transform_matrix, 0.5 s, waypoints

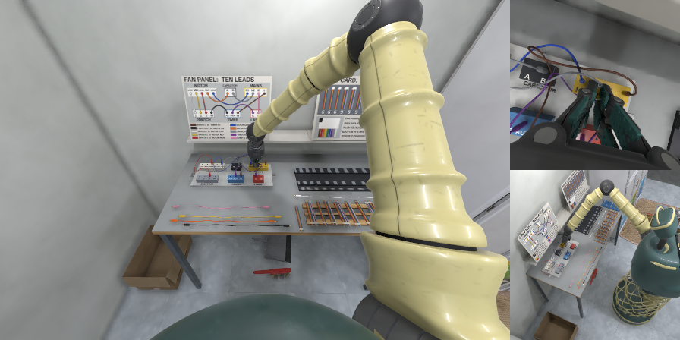R 834 -262 72, 31 -10 -95, -32 -95 0, 8. Base. Head -18 40. Camera 132 -28 638, 73 -24 -64, -31 -95 0
matrix: 0.897 -0.320 0.306 0.834 -0.303 -0.947 -0.103 -0.262 0.323 0.000 -0.946 0.072; gripper: 0.008
base: 0.000 0.000 0.000
head: -0.315 0.699

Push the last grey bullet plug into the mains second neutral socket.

matrix: 0.900 -0.312 0.306 0.833 -0.295 -0.950 -0.100 -0.261 0.322 0.000 -0.947 0.053; gripper: 0.000
